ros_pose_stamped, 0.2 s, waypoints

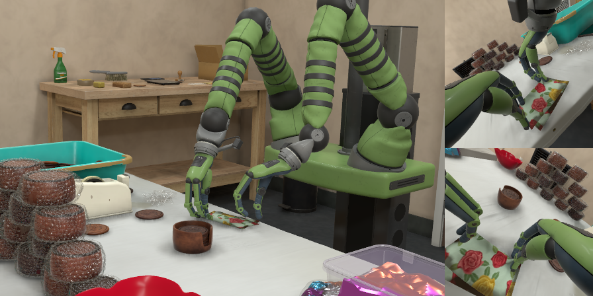R 663 67 19, -9 4 -99, 95 30 -7, 7, tips 15 29 146, 24 51 143, 6 52 143. L 595 185 38, 20 -12 -97, -93 28 -23, 30, tips 15 -18 147, 24 -64 143, 6 -63 144. Camera 1652 1312 502, -63 -75 -19, -77 64 3
right_pose: {position: {x: 0.6631, y: 0.0674, z: 0.0187}, orientation: {x: -0.593, y: -0.804, z: 0.010, w: 0.049}}
right_gripper: {position: 0.0074}
right_thumb: {thumb_x: 0.0150, thumb_y: 0.0292, thumb_z: 0.1463}
right_index: {index_x: 0.0236, index_y: 0.0507, index_z: 0.1430}
right_middle: {middle_x: 0.0061, middle_y: 0.0524, middle_z: 0.1431}
left_pose: {position: {x: 0.5950, y: 0.1847, z: 0.0376}, orientation: {x: -0.590, y: 0.798, z: -0.109, w: 0.046}}
left_gripper: {position: 0.0305}
left_thumb: {thumb_x: 0.0150, thumb_y: -0.0180, thumb_z: 0.1466}
left_index: {index_x: 0.0235, index_y: -0.0638, index_z: 0.1435}
left_middle: {middle_x: 0.0059, middle_y: -0.0632, middle_z: 0.1439}

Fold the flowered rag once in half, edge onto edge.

right_pose: {position: {x: 0.6751, y: 0.0669, z: 0.0192}, orientation: {x: -0.593, y: -0.803, z: 0.009, w: 0.049}}
right_gripper: {position: 0.0270}
right_thumb: {thumb_x: 0.0148, thumb_y: 0.0199, thumb_z: 0.1462}
right_index: {index_x: 0.0240, index_y: 0.0622, index_z: 0.1436}
right_middle: {middle_x: 0.0060, middle_y: 0.0617, middle_z: 0.1437}
left_pose: {position: {x: 0.5958, y: 0.1852, z: 0.0401}, orientation: {x: -0.591, y: 0.799, z: -0.106, w: 0.046}}
left_gripper: {position: 0.0310}
left_thumb: {thumb_x: 0.0153, thumb_y: -0.0178, thumb_z: 0.1465}
left_index: {index_x: 0.0235, index_y: -0.0645, index_z: 0.1437}
left_middle: {middle_x: 0.0059, middle_y: -0.0632, middle_z: 0.1438}
